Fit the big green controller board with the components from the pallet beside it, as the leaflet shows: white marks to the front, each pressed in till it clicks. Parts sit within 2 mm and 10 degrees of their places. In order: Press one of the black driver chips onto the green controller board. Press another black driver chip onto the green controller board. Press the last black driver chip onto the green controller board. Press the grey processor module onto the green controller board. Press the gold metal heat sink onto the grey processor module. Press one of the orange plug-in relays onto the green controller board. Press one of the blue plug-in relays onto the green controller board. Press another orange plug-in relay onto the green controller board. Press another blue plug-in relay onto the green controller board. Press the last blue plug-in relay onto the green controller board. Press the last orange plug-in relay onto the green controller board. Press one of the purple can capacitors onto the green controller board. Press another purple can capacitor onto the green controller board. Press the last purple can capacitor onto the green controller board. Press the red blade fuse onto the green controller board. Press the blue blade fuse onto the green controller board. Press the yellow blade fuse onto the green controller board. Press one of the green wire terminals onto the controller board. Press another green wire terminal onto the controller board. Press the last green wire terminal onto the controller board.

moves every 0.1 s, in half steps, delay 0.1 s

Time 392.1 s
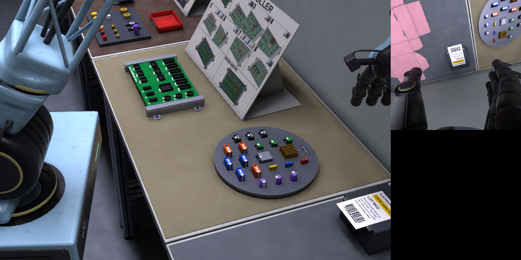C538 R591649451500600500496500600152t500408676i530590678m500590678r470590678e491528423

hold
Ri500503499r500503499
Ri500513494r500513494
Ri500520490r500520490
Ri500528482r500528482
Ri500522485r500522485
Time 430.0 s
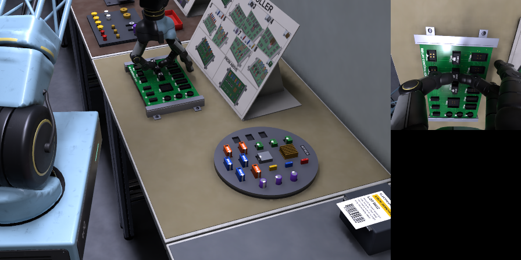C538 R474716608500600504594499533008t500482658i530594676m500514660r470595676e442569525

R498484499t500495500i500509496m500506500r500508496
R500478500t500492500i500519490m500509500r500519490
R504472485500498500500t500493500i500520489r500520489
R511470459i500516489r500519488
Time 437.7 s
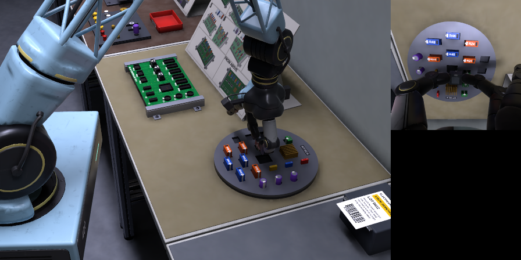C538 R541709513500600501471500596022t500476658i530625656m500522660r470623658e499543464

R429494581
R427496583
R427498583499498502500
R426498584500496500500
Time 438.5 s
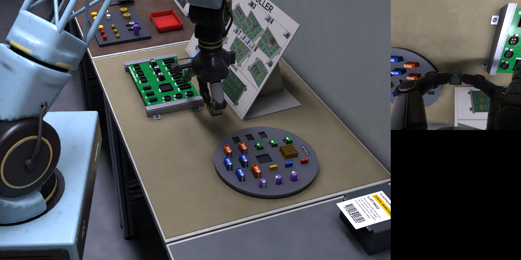C538 R510707548501600499468501595022t500476658i530625656m500522660r470623658e482544486

R426502584e456518552
R426502584
R429504581500498500500
R432506576
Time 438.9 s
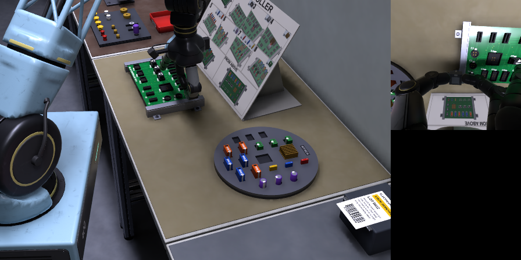C538 R494707567501600499467502594022t500476658i530625656m500522660r470623658e473549497

R442510566
R451512555
R466514537
R480516520
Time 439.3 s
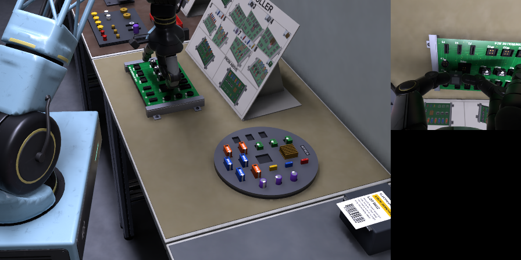C538 R480710583501600498466502594022t500476658i530625656m500522660r470623658e466555508

R491512508
R497508503
R499504502
R500502500
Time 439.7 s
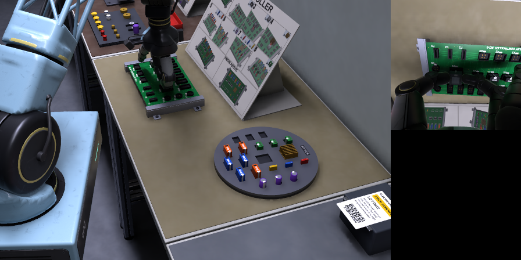C538 R478712585501600498466502594022t500476658i530625656m500522660r470623658e465557509

hold
hold
R500502497
R500504497500500497500
R498506499
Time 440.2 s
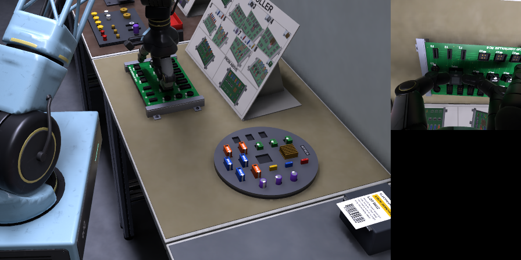C538 R478713585501600499466502594022t500476658i530625656m500522660r470623658e465557509

R497506503
R498504499
R500502494
R498504496
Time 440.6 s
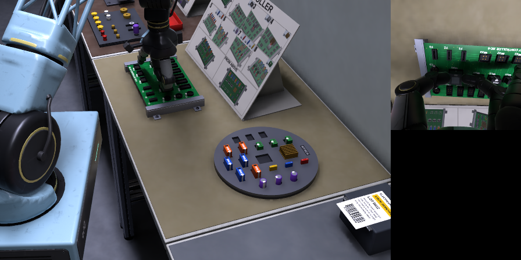C538 R478714585502600498466502594022t500476658i530625656m500522660r470623658e464558510

R501506498i500501499r500503498
R500510500
R500510500
R500508500
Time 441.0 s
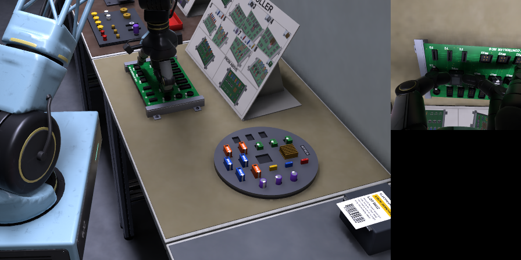C538 R478715585502600499466502594022t500477658i530626656m500522659r470626656e465558511

Rr500500499
Rr500501499
Rr500501499
Rt500502499m500497499
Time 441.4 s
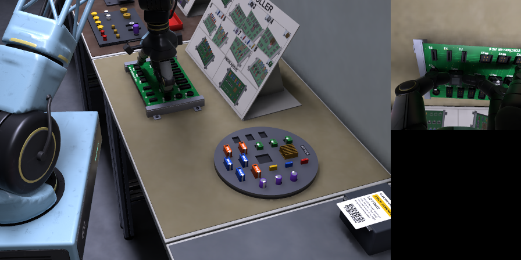C538 R478715585502600499466502594022t500476658i530626655m500522659r470626656e465558511

R501504498t500501500m500499500r500498501
R498500499t500499500m500501500
Rr500499501
R500498500t500498500m500501500
R501492498t500498500m500502500
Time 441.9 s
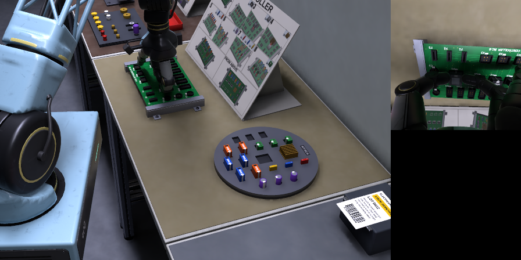C538 R478715585502600498466502594023t500476658i530626655m500523659r470625656e464558511

R501488498t500496500m500503500
R500480500i500499501m500502501
R497472497m500502501
R490460484
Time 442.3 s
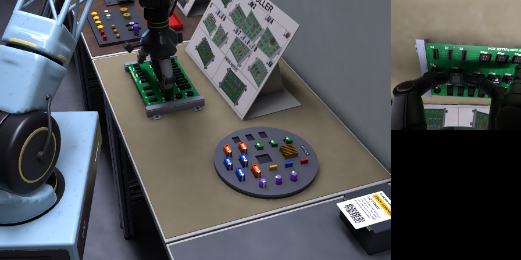C538 R478713585502600499466502594028t500473658i530626655m500525659r470625656e464557510

R480452465i500499501
R476456435r500499501
R483466409
R503478398500502503500
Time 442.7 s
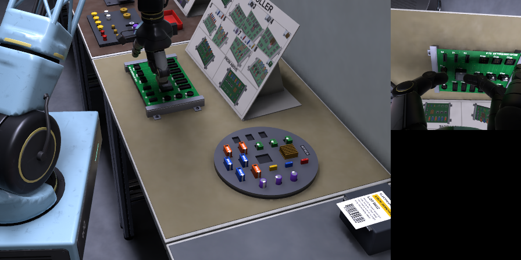C538 R474704577503600499466502594031t500472658i530625657m500526660r470625656e461548502

R523484396
R542492402
R555494408500502500500
R567496415502502501500
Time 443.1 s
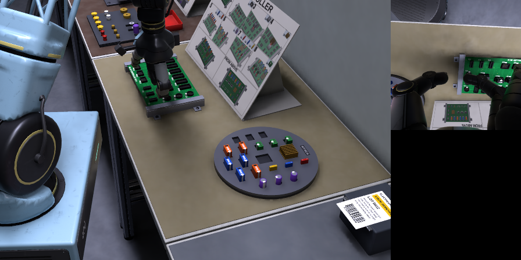C538 R478700555502600500467501594031t500472658i530625657m500526660r470625657e463537488

R573498420
R579500428
R584502435500502500500e540496463
R590504440502502501500e544500464
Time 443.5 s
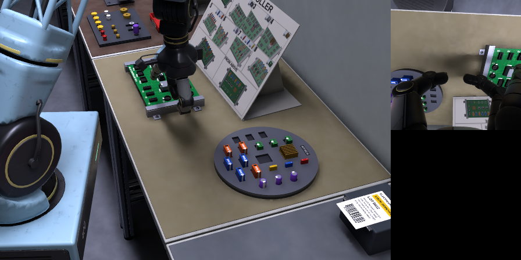C538 R494700538501600501467499595031t500472658i530625657m500526660r470624657e471534477

R595504444502502501500
R598506449
R600506456500502500500
R603508462
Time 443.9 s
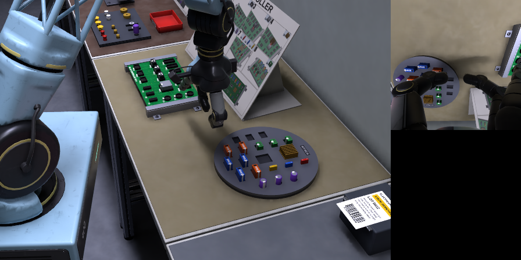C538 R514701526500600502469498595031t500472658i530625657m500526660r470624657e482535469

R604510465502502501500
R604514470
R603516475501502498500
R599522482501502498500
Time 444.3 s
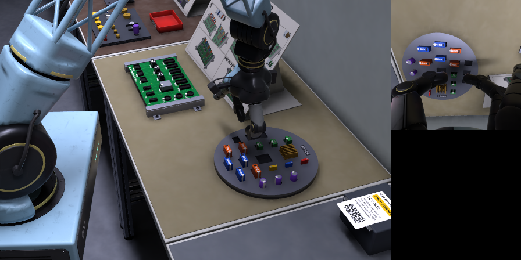C538 R536703518499600503470497595031t500472658i530625657m500526660r470624657e495540462

R593526487
R577532492
R558534497
R536530501
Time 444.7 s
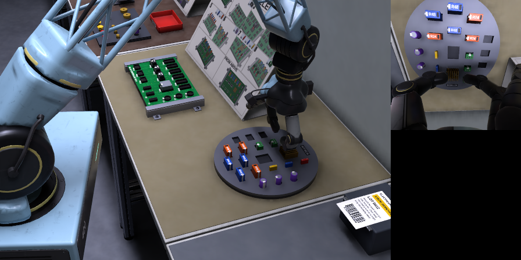C538 R556709515499600503471496595031t500472658i530625657m500526660r470624657e508549460

R518524500
R507516501
R500512500
R500506500
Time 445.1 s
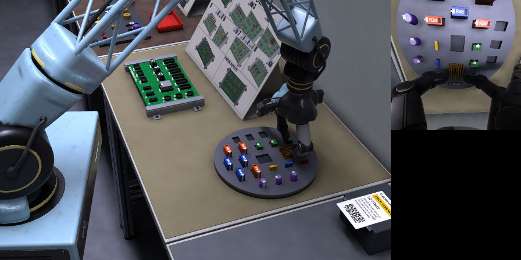C538 R561714515499600503470497595031t500472658i530625657m500526660r470624657e512554461

hold
hold
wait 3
R498508499
R497518500
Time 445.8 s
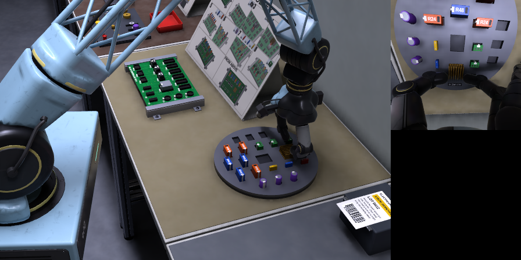C538 R562715515500600503470497595031t500472658i530625657m500526660r470624657e512554462

R499518502
R500510500
hold
hold
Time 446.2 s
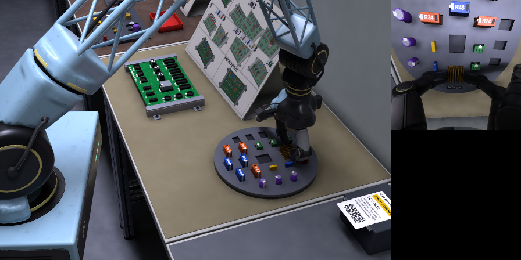C538 R561718515500600503470497595031t500472658i530625657m500526660r470624657e514556463

R500500500
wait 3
Rt500504500m500497500
Rt500502500m500498500
Rt500505498i500496504m500493497r500496503
Rt500501500i500499500m500498500r500499500
Rt500502499i500497503m500496499r500497502
Rt500503499i500496503m500495499r500496504
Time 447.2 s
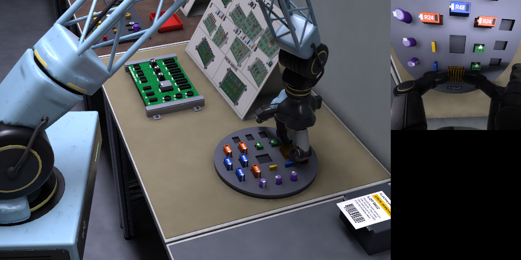C538 R561718515500600503470497595027t500473658i530622659m500524660r470622659e514556463

R500496500i500493506m500494498r500496503
R500490500t500504499i500495504r500493505
R498480499t500505498i500499501m500493497r500496503
R498472499i500501499m500492497r500499501
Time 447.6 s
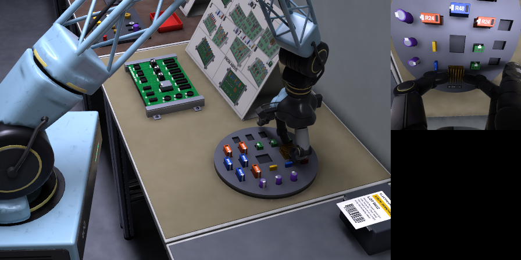C538 R561717515500600503470497595027t500473658i530614666m500524660r470613666e513556462

R500468500t500506497i500500499m500491496r500502499
R500472500i500498501m500490496r500501499
R498480499t500507497i500493504m500489496r500498501
R500488500i500492505r500496502
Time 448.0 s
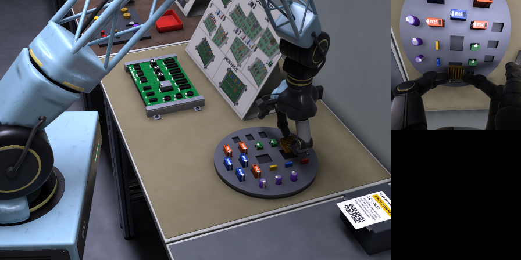C538 R561711515500600503470497595027t500474658i530613666m500524660r470613667e511552460

R501492498i500492505r500493504
Ri500492505m500490495r500492505
R500500500t500506497i500492505r500492505
Ri500492504m500491496r500492504
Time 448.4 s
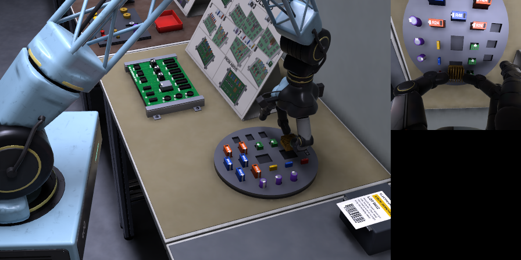C538 R561709515500600503470497595027t500474658i530603672m500524660r470605671e510551460

R500500500i500495502m500492496
Ri500497501r500496502
R497496500t500505498i500497501r500496502
R485484503r500496502
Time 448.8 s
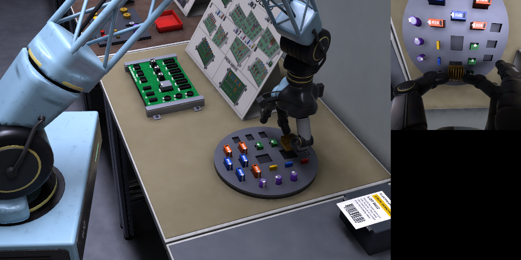C538 R561709515500600503470497595027t500474658i530597675m500524660r470598675e510551460

R469470505
R442468516e458466509
R420474526e450466518
R408482537499498502500e450470525
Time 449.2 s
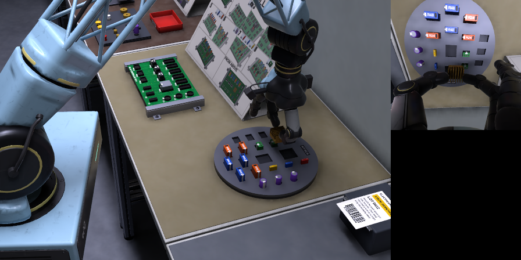C538 R552704517500600504470496595027t500473658i530595676m500524660r470595676e505546460

R406486543e451476530
R407490547e453482531
R408494553502498501500e456486531
R412494557
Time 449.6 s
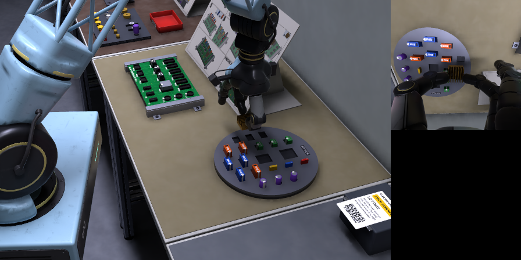C538 R532701527499600503470497595027t500473658i530595676m500524660r470595676e494540466

R414496555
R415498559499498502500
R417500564
R419500568502498501500
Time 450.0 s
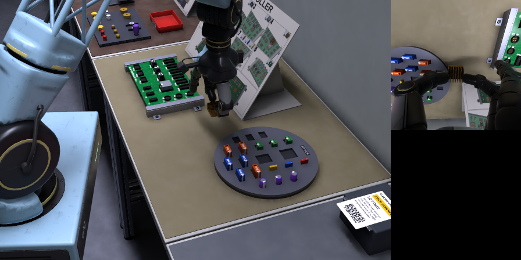C538 R513701540499600503468496595027t500473658i530595676m500524660r470595676e484539474

R419498570
R422498573502498501500
R427500577502496501500
R431504581
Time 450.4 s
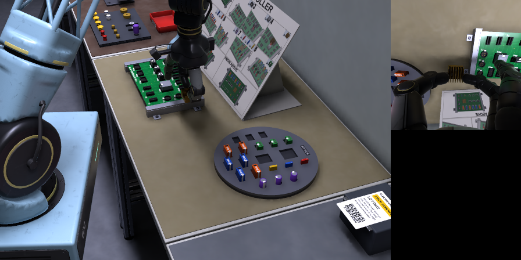C538 R496701556498600504467496594027t500474658i530595676m500524660r470595676e476540484

R437506583
R444510584
R456512583
R472516570
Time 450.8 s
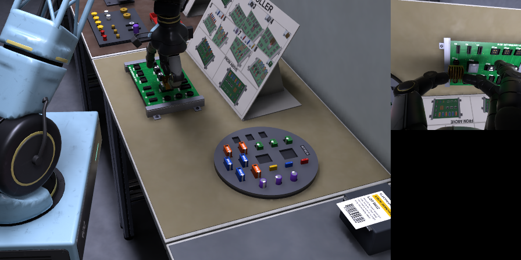C538 R483702574498600504466496594027t500474658i530595676m500524660r470595676e470545495

R486518556
R496520536
R500520518
R502514510
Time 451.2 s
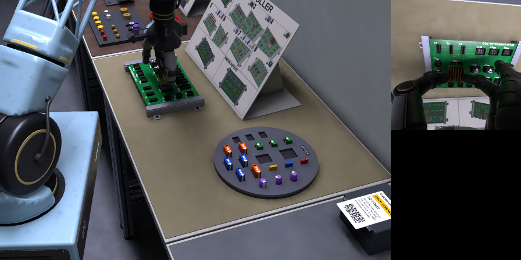C538 R480707585498600504466496594027t500474658i530595676m500524660r470595676e469553504

R502510501
hold
hold
hold
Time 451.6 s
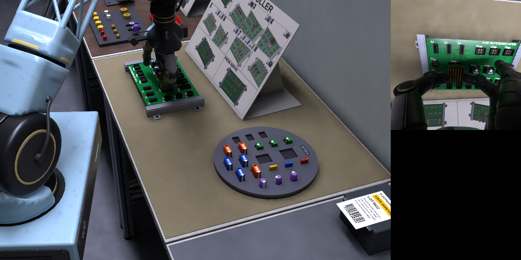C538 R480709586498600504466495594027t500473658i530595676m500524660r470595676e470554505

R501502498500500497500
hold
R498504499
R501506498
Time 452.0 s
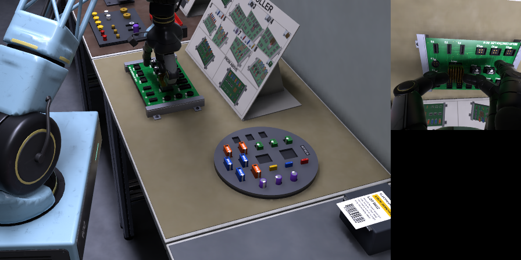C538 R481709586499600504466496594027t500474658i530595676m500524660r470595676e469554505

R500510500
R500510500
R500510500
R501508498
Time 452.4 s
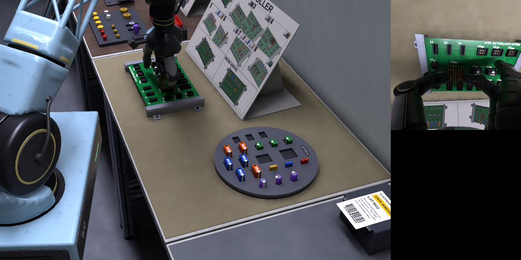C538 R480711586499600504466496594027t500474658i530595676m500524660r470595676e469555506

Rt500506498m500490496
R500508500
Rt500507497m500488495
hold
Rt500505498m500491496
R501504498t500502499m500497499
R501502498t500499500m500500501
R501500498m500501500
R501498498t500498500
R501494498m500502500
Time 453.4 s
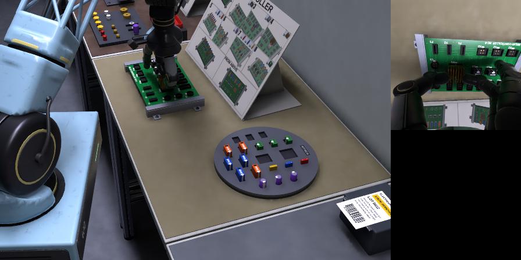C538 R481711586499600504466496594028t500473657i530595676m500524660r470595676e469555506

R500488500m500501500
R500480500i500510495r500510495
R500474500i500519489r500517491
R498472499i500520488r500517490e491486492
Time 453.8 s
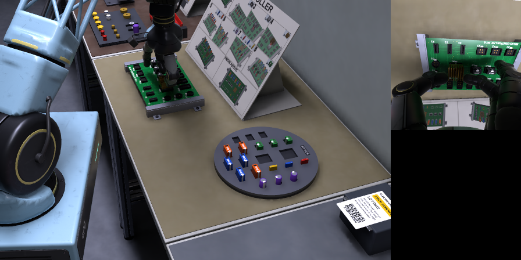C538 R481709585499600504466496594030t500472657i530596675m500526660r470596676e469554505

R498476499i500519487r500516489e491488492
R500484500i500513491r500512491e495494496
Ri500508494r500511491
Ri500504496r500507494
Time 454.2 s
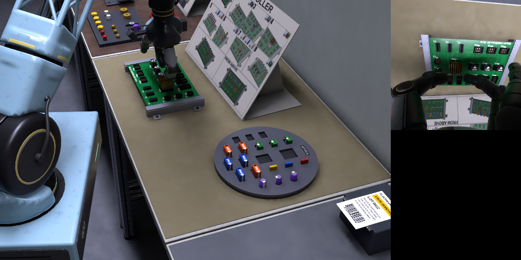C538 R481704585499600504466496594031t500472657i530620661m500526660r470617663e467551503

hold
Ri500504496r500502498
Ri500503497
R508496488t500503500i500505495m500497500r500501499
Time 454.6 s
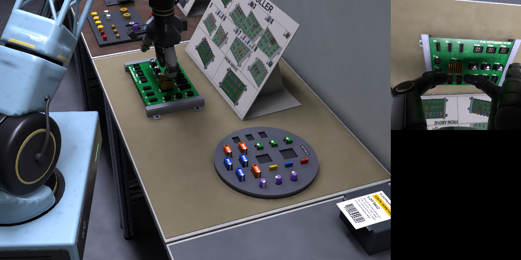C538 R481704586499600504466496594031t500472657i530620661m500526660r470624658e467551503

R517492470500502500500t500507500m500493500
R533490446500514500500t500510500m500490500
R545492425499532502500t500500501i500505496m500499500r500499501
R553494413499550502500t500499500i500504497m500501500r500498502
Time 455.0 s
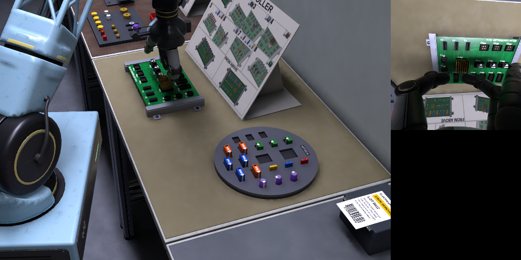C538 R484703579500600504470496595020t500477657i530619662m500520660r470624657e468548499

R558496407500564500500t500499500i500505495m500498500r500501500
R555498408500572500500t500503500m500495500
R553500406497580500500t500505500i500502498
R555504405497584500500t500502500m500499500
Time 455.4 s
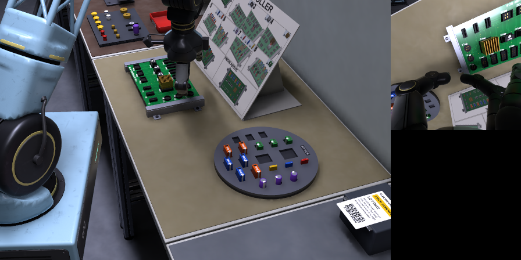C538 R496702560501600505515495599017t500477658i530623658m500518660r470625657e468541491

R556504406498584499500i500499501m500499500r500498502
R557504404500580500500t500501500i500500501r500499500
R558504407500576500500t500499500
R556510409497568500500t500500499i500499501m500499500r500499501
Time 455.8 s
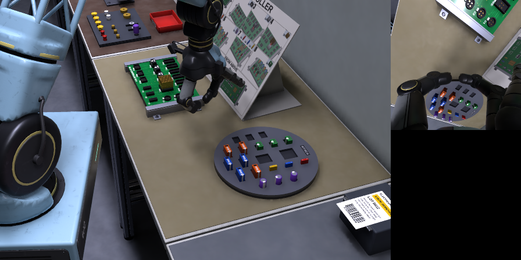C538 R509702539503600503571496570013t500480658i530624657m500516660r470625657e467537486

R552516411497558500500t500502500i500499500r500503497
R546526421498542499500t500501500r500504496e522506495
R535534438500522500500t500501500i500501499r500502498e530514502
R522536461500508500500t500502500r500503497e532518506
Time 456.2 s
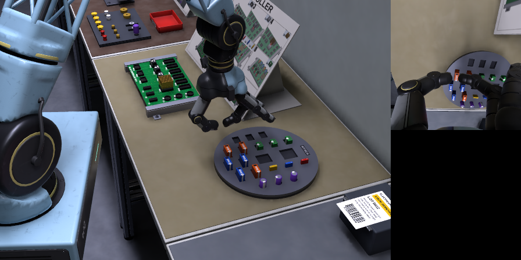C538 R520706520503600501594496533011t500480658i530620661m500515660r470621660e472537483

R511532481i500503497r500503497e523518509
R504524493i500505496e513514509
R500516497e509510508
R501508498r500503497e505504504
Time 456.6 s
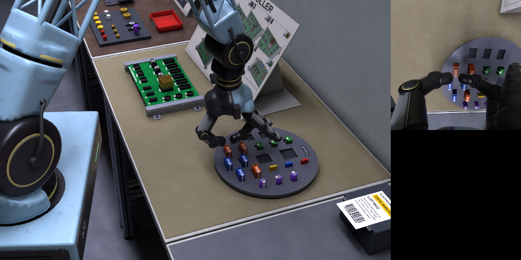C538 R523713514503600501595497530010t500482658i530619662m500515660r470619662e477541484

Ri500504496r500503497e502502501
Rr500503497
Ri500503497r500503497
Ri500503497
R500504500
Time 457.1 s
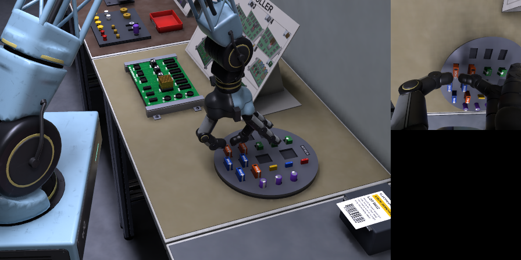C538 R523714514503600501595496530009t500482658i530621660m500515660r470617664e478541484

R500514500498500499500
R502520501
R500516503i500503497r500506495
R500506500
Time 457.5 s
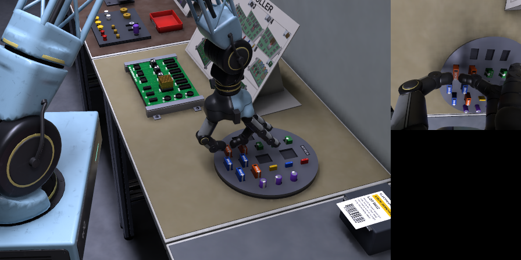C538 R524717515504600500595496530009t500482658i530621661m500515660r470616665e479543486

hold
Ri500503497r500505496
Rr500505496
Ri500503497r500505496
